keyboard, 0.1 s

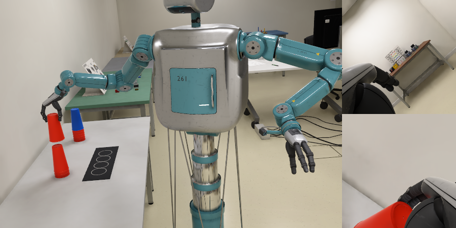R -630 518 1678, 0 100 0, -99 0 11, 51, tips 15 12 125, 21 79 126, 4 78 125. L 367 534 1005, 3 87 -50, -6 50 86, 96, tips 15 12 123, 21 -106 124, 4 -106 125. Base. Camera 826, -2 30 95, 100 7 0

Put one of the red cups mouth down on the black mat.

R> d11 r1 w16 e1 x15
